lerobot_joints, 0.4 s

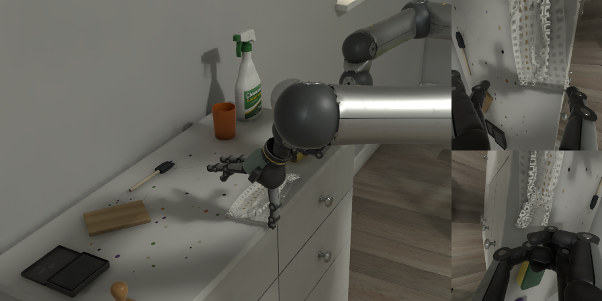R joints 84 26 -89 111 -73 -33 151, 560 -10 48, 49 21 -85, 81 26 53, 0, tips 0 22 106, 23 11 108, 0 17 147, -23 11 108. L joints 106 50 -117 118 -55 -24 145, 585 217 50, 51 -7 -86, -85 11 -52, 126, tips 0 79 142, 23 -103 129, 0 -71 147, -23 -102 129. Torso joints 721. Camera -35 1238 776, 49 -75 -45, -85 -52 -5
{"right_j1.pos": 84.1, "right_j2.pos": 26.0, "right_j3.pos": -89.1, "right_j4.pos": 111.4, "right_j5.pos": -73.3, "right_j6.pos": -33.5, "right_j7.pos": 151.1, "right_grip.pos": 0, "right_thumb_x.pos": 0.0, "right_thumb_y.pos": 22.4, "right_thumb_z.pos": 106.0, "right_index_x.pos": 23.0, "right_index_y.pos": 10.8, "right_index_z.pos": 108.3, "right_middle_x.pos": 0.0, "right_middle_y.pos": 16.9, "right_middle_z.pos": 147.4, "right_ring_x.pos": -23.0, "right_ring_y.pos": 11.0, "right_ring_z.pos": 108.2, "left_j1.pos": 106.0, "left_j2.pos": 49.8, "left_j3.pos": -117.2, "left_j4.pos": 118.0, "left_j5.pos": -54.6, "left_j6.pos": -24.0, "left_j7.pos": 145.3, "left_grip.pos": 100, "left_thumb_x.pos": 0.0, "left_thumb_y.pos": 79.0, "left_thumb_z.pos": 142.3, "left_index_x.pos": 23.0, "left_index_y.pos": -102.9, "left_index_z.pos": 128.8, "left_middle_x.pos": 0.0, "left_middle_y.pos": -71.4, "left_middle_z.pos": 146.8, "left_ring_x.pos": -23.0, "left_ring_y.pos": -102.4, "left_ring_z.pos": 129.0, "t1.pos": 720.9}

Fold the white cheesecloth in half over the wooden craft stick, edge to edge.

{"right_j1.pos": 84.1, "right_j2.pos": 26.0, "right_j3.pos": -89.1, "right_j4.pos": 111.4, "right_j5.pos": -73.3, "right_j6.pos": -33.4, "right_j7.pos": 151.1, "right_grip.pos": 0, "right_thumb_x.pos": 0.0, "right_thumb_y.pos": 23.4, "right_thumb_z.pos": 106.6, "right_index_x.pos": 23.0, "right_index_y.pos": 10.8, "right_index_z.pos": 108.3, "right_middle_x.pos": 0.0, "right_middle_y.pos": 14.1, "right_middle_z.pos": 146.3, "right_ring_x.pos": -23.0, "right_ring_y.pos": 10.3, "right_ring_z.pos": 108.9, "left_j1.pos": 108.2, "left_j2.pos": 42.8, "left_j3.pos": -116.6, "left_j4.pos": 107.9, "left_j5.pos": -61.4, "left_j6.pos": -8.4, "left_j7.pos": 148.2, "left_grip.pos": 77, "left_thumb_x.pos": 0.0, "left_thumb_y.pos": 58.4, "left_thumb_z.pos": 144.9, "left_index_x.pos": 23.0, "left_index_y.pos": -102.8, "left_index_z.pos": 128.9, "left_middle_x.pos": 0.0, "left_middle_y.pos": -54.5, "left_middle_z.pos": 146.4, "left_ring_x.pos": -23.0, "left_ring_y.pos": -102.4, "left_ring_z.pos": 129.6, "t1.pos": 720.7}
